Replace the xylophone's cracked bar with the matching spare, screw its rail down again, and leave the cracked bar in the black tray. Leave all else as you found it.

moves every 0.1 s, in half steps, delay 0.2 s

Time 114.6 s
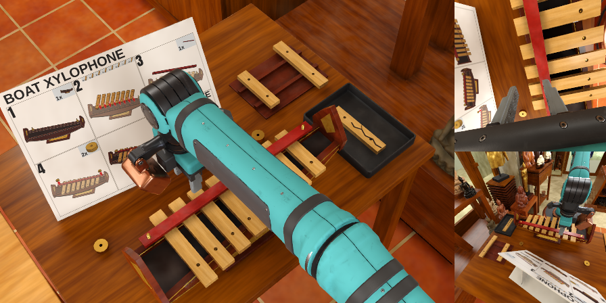C556 R468742402500600500563500422042

R359500455
R369508459
R386516462
R417544472
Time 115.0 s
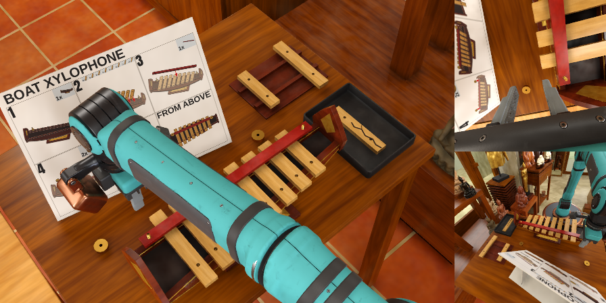C556 R442743394500600500563500422042

R447574483
R475602490
R491614495
R500598497
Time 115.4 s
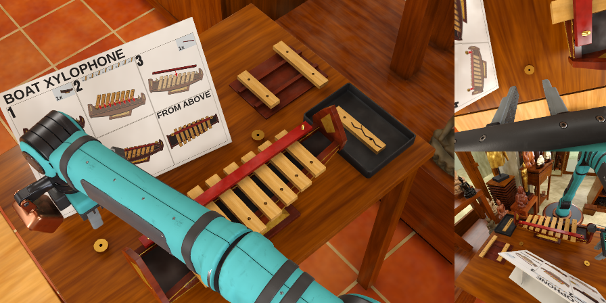C556 R425750388500600500563500422042

R503570500
R503534500
R503512500
hold
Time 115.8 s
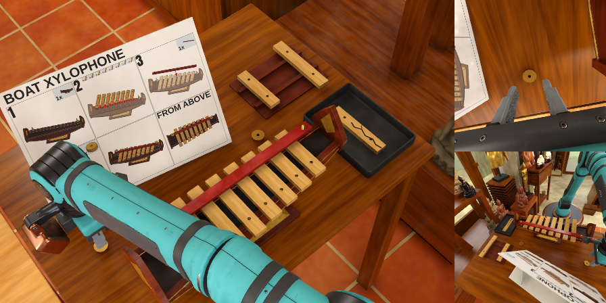C556 R423768388500600500563500422042

hold
R503516503
R502532504501500498500
R502544504
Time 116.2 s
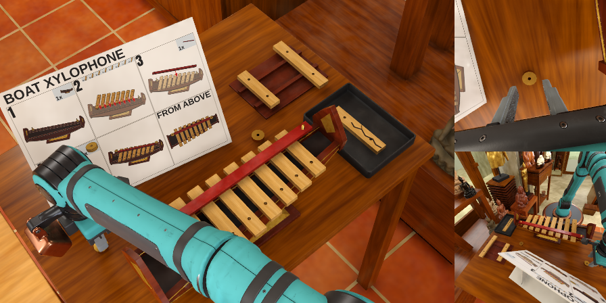C556 R423770388499600500563500422042

R503542503
R504536501
R503528500
R501516498
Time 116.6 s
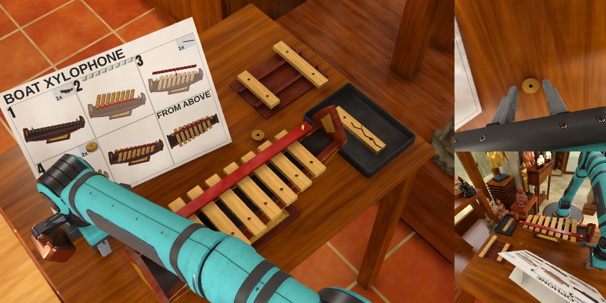C556 R423778388500600500563500422042

hold
hold
R503496500500500500482
hold
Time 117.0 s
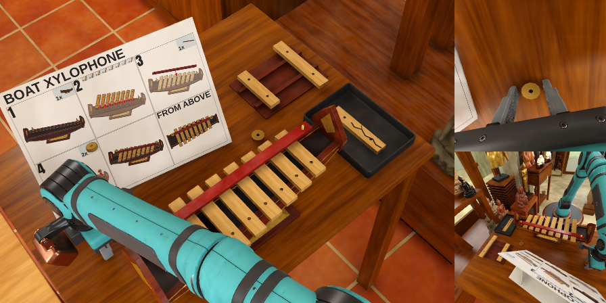C556 R423782388500600501563500422042

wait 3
R503496500500500500495
hold
hold
R501478498500500503500
R503454497
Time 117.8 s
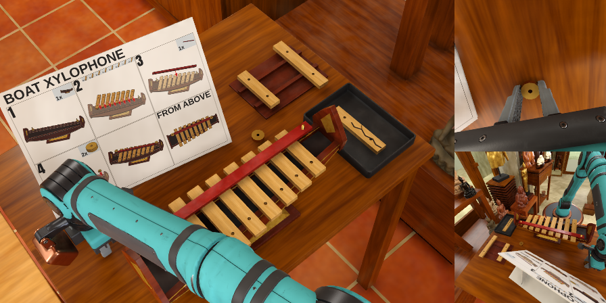C556 R423782388501600500563500422027

R503418497
R504394498
R500376500
R500372500
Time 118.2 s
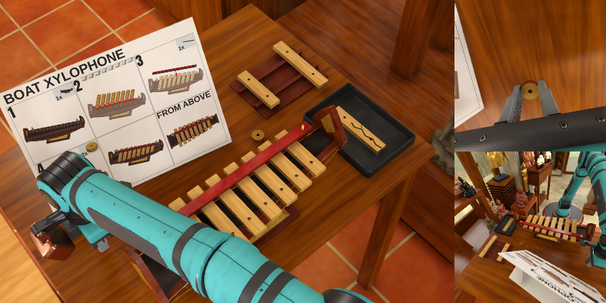C556 R423773388499600501563501422027

R503374497500496500500
R509386495500488500500
R522414492500470500500
R538446490500452500500
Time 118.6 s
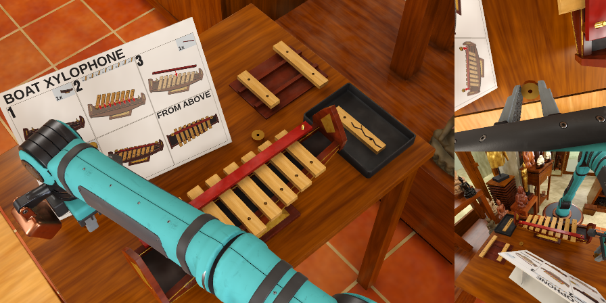C556 R423750388499600501564501423027

R553474487500430500500
R568488483500412500500
R576494479500398500500
R581498475501390497500
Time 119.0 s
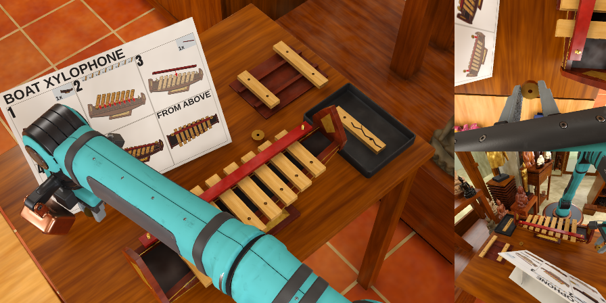C556 R430741386499600500586501449027

R580498475501392498500
R574498477502398498500
R563498482500414500500
R551500482500432500500
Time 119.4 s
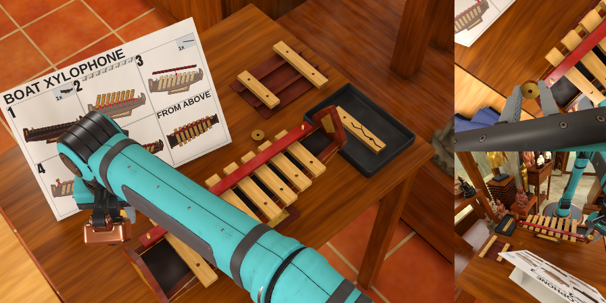C556 R444741382499600500599501514027

R534510489501454498500
R521518493501472498500
R511528497
R506526499
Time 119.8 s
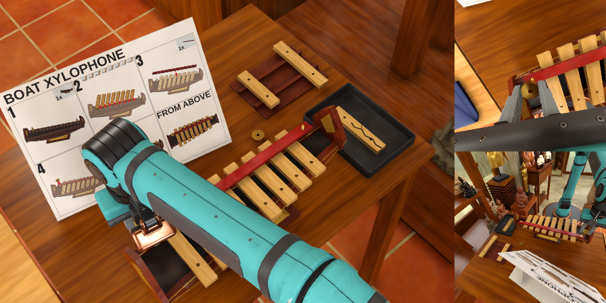C556 R452742379499600501585500552027

R503518499
hold
hold
hold
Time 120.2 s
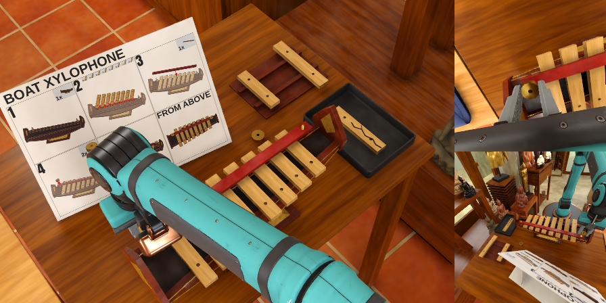C556 R453747379500600500584500555027

R503502499
R503510499
hold
hold
R501498498
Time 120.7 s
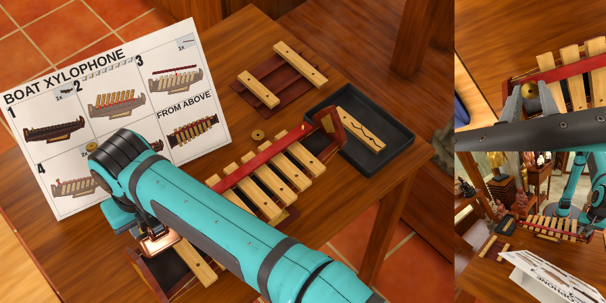C556 R453749379500600500584500555027

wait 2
R503504499
R504510500
R504510500
R503504499500506500500
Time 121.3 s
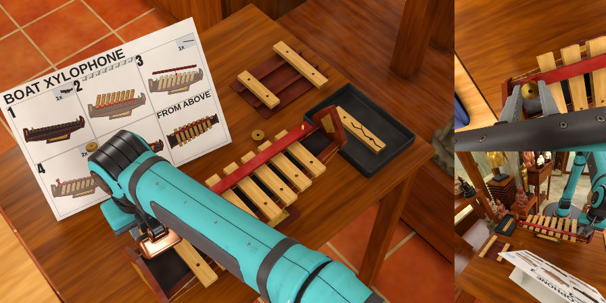C556 R453749379500600500584500555027

R503502499500544500500
R503500499500586500500
R503500499499616502500
R504500499497626501500
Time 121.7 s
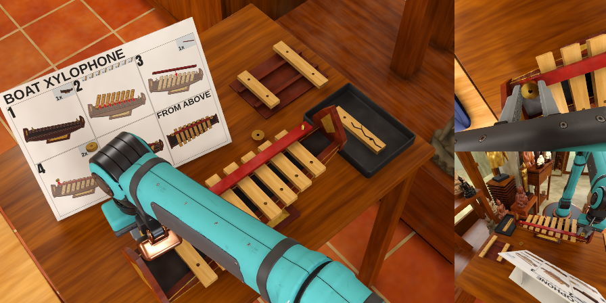C556 R453750379500600500588500548027

R504500499498628500500
R504500500498628500500
R504500499500628500500
R504500498500628500500
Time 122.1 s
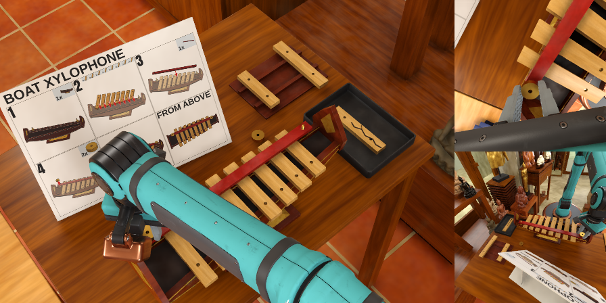C556 R453750379500600500597500475027

R504500499500628500500
R503500500500630500500
R504500500500630500500
R504500499500628500500
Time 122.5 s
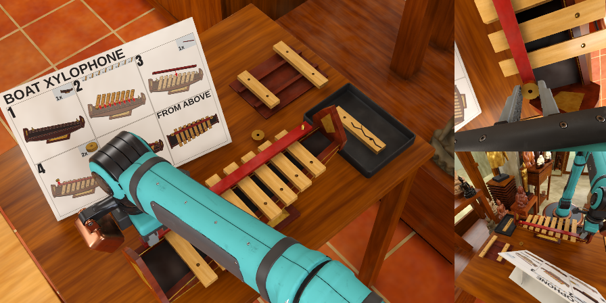C556 R453750379500600500549500413027

R504500498500628500500
R502500500498628500500
R502500499498628501500
R502498499500628500500
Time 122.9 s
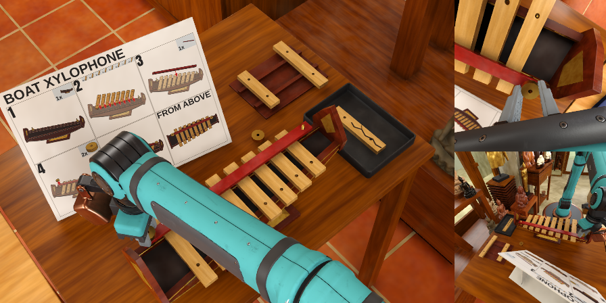C556 R453750379500600500471500404027

R503498500500628500500
R503498500500628500500
R503498499498628499500
R502498499498628499500
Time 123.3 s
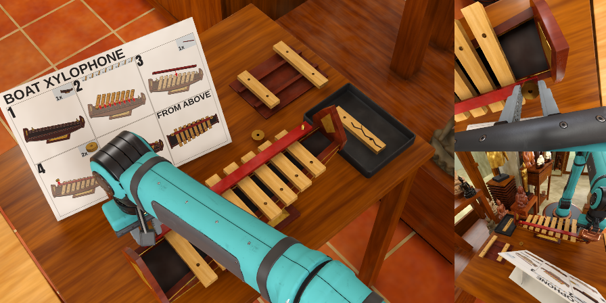C556 R453750379499600499411499455027

R502498500498626500500
R502498500500626500500
R503498501499626498500
R503498501499628498500
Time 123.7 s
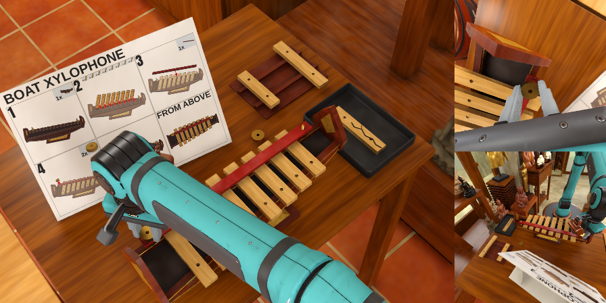C556 R453750379499600499406499533027

R503498500499628499500
R503500500500628500500
R503500499498626499500
R504500499498626500500
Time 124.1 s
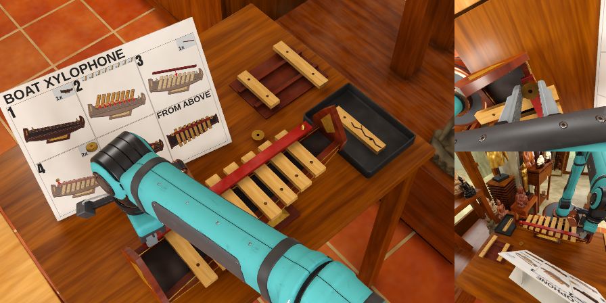C556 R453751379499600500459500591027

R504500500498606500500
R504500499498566500500
hold
hold
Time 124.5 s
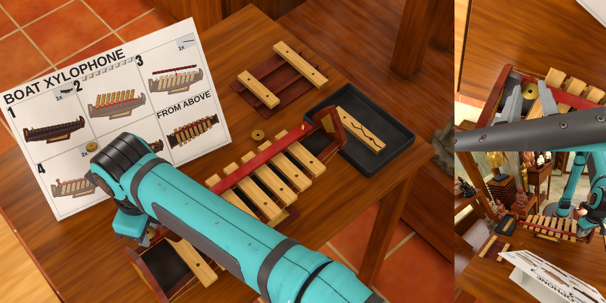C556 R453751379499600500534500594027

hold
R502496499500500500500
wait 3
R502498499500500500515
R502498499500500500511
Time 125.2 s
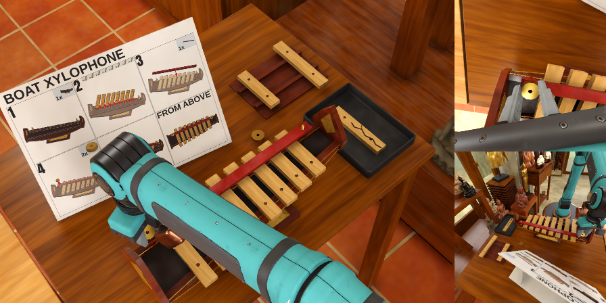C556 R453751379499600500545500589027

R502498499500498500500
R504496500500468500500
R504498500500426500500
R504498500500392500500
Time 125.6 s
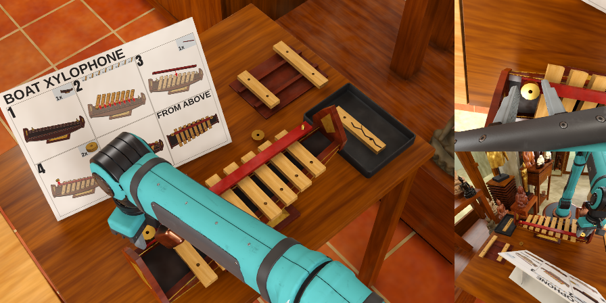C556 R453751379499600500545500589038

R502498501500378500500
R502496500500374500500
R502496500500374500500
R502498499500374500500
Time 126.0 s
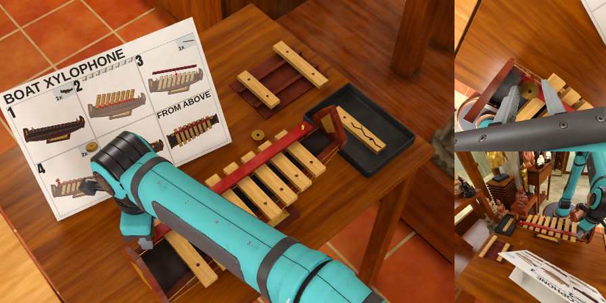C556 R453751380500600500490500600038

R504498497501374503500
R504498498500372503500
R504496499501372502500
R503498501500374500500
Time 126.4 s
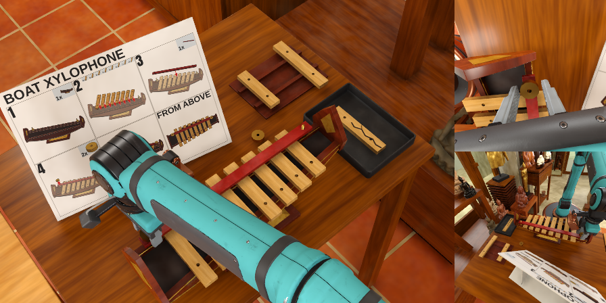C556 R453751380500600499422501562038

R502498499500374500500
R502498500500374500500
R502496498500372502500
R503496499499372502500
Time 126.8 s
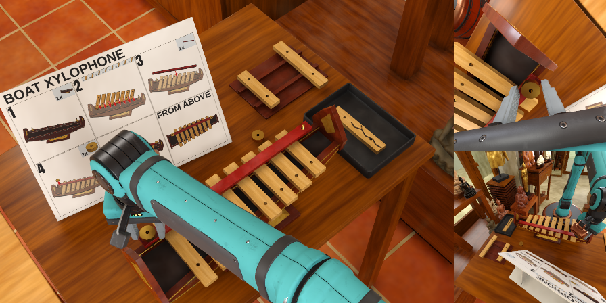C556 R453751379501600499401500487038

R503498499499374502500
R503498500501374501500
R503498500501374502500
R502496499500372500500
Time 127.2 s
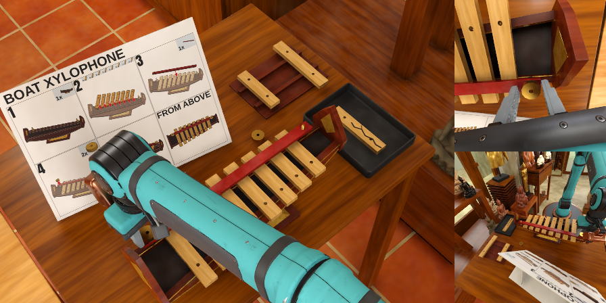C556 R453751379501600499441500419038

R502496500500372500500
R502498500500374500500
R502498498500374500500
R503498499500374500500
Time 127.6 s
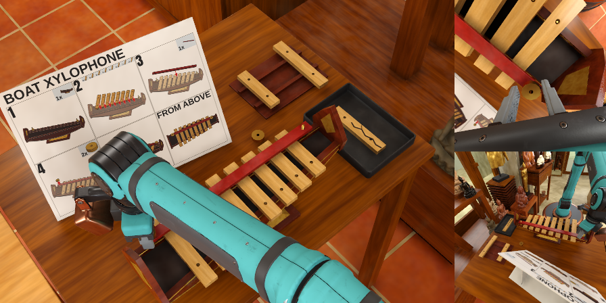C556 R453751379501600500518500402038

R501498498500372500500
R503496500500374500500
R502496499500374500500
R502496499500374500500
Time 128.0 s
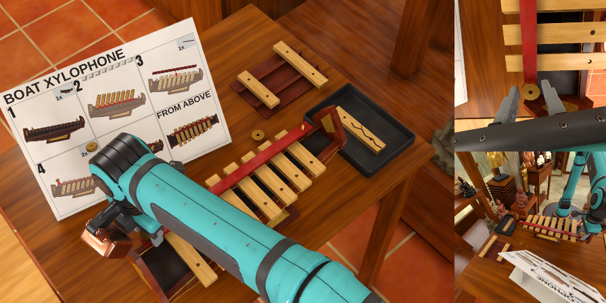C556 R453751379500600501583500445038

R502498500500390500500
R502498500500430500500
R502498500500470500485
hold
